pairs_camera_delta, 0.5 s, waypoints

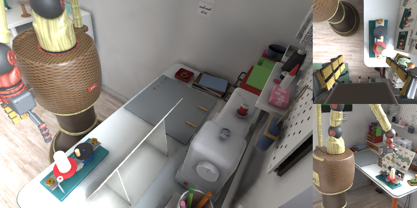R -402 87 665, -9 70 71, 84 43 -33, 132. Base. Camera 1542, 8 -70 -71

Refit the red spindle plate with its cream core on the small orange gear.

done
